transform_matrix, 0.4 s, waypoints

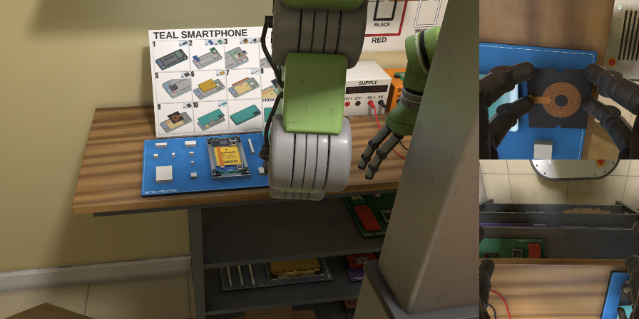R 237 -81 139, 0 0 -100, 0 100 0, 126, tips 18 -74 147, 18 74 147, -18 74 147, -18 -74 147. L 415 65 50, 1 -18 -98, -100 -1 0, 43, tips 18 30 147, 18 -29 147, -18 -33 147, -18 33 147. Camera -478 405 691, 81 -16 -56, -18 -98 2
right matrix: -1.000 0.000 -0.002 0.237 0.000 1.000 0.000 -0.081 0.002 0.000 -1.000 0.139; gripper: 0.126; thumb: 0.018 -0.074 0.147; index: 0.018 0.074 0.147; middle: -0.018 0.074 0.147; ring: -0.018 -0.074 0.147
left matrix: 0.011 -1.000 0.005 0.415 -0.984 -0.012 -0.176 0.065 0.176 -0.003 -0.984 0.050; gripper: 0.043; thumb: 0.018 0.030 0.147; index: 0.018 -0.029 0.147; middle: -0.018 -0.033 0.147; ring: -0.018 0.033 0.147

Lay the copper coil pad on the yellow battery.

right matrix: -1.000 0.000 -0.001 0.237 0.000 1.000 -0.001 -0.081 0.001 -0.001 -1.000 0.139
left matrix: 0.011 -1.000 0.003 0.415 -0.985 -0.011 -0.175 0.065 0.175 -0.001 -0.985 0.062; gripper: 0.044; index: 0.018 -0.030 0.147; middle: -0.018 -0.024 0.145; ring: -0.018 0.024 0.145
